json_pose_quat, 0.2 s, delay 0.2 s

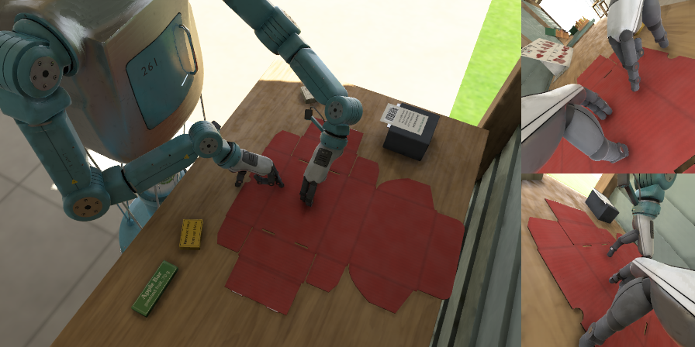R 369 -10 801, 8 3 -100, 93 36 9, 69, tips 15 -12 123, 16 101 125, 6 44 74. L 496 37 797, 0 0 -100, 1 100 0, 58, tips 15 -10 124, 21 -83 125, 4 -84 125. Base. Camera 635 -550 1689, -26 52 -81, 90 44 0
{"right": {"position": [0.369, -0.010, 0.801], "rotation": [0.024, 0.565, 0.824, 0.036], "gripper": 0.069, "thumb": [0.015, -0.012, 0.123], "index": [0.016, 0.101, 0.125], "middle": [0.006, 0.044, 0.074]}, "left": {"position": [0.496, 0.037, 0.797], "rotation": [0.001, 0.004, 1.000, 0.000], "gripper": 0.058, "thumb": [0.015, -0.010, 0.124], "index": [0.021, -0.083, 0.125], "middle": [0.004, -0.084, 0.125]}, "base": [0.000, 0.000, 0.000]}

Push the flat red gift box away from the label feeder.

{"right": {"position": [0.374, -0.010, 0.794], "index": [0.016, 0.105, 0.124]}, "left": {"position": [0.494, 0.040, 0.786], "rotation": [-0.002, 0.004, 1.000, 0.002], "gripper": 0.059, "thumb": [0.015, -0.010, 0.125], "index": [0.022, -0.083, 0.126]}}
